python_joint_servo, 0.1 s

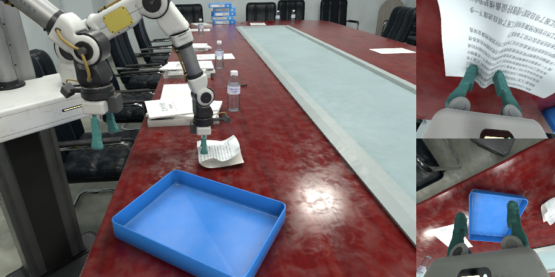R joints -21 26 15 105 -9 50 4, 399 48 231, 0 0 -100, -59 81 0, 72. L joints 39 56 -8 107 21 18 -16, 316 443 16, 0 0 -100, 73 -68 0, 27. Torso joints 681. Camera 1015 -258 535, -62 65 -44, 72 69 -2
right.servo_j([-0.372, 0.458, 0.259, 1.831, -0.151, 0.876, 0.073])
right.gripper.move(0.072)
left.servo_j([0.681, 0.969, -0.133, 1.875, 0.366, 0.322, -0.286])
left.gripper.move(0.027)
torso.move(0.681)

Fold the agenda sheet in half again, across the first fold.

right.servo_j([-0.373, 0.459, 0.259, 1.828, -0.152, 0.878, 0.074])
left.servo_j([0.673, 0.983, -0.137, 1.870, 0.367, 0.311, -0.281])
left.gripper.move(0.017)
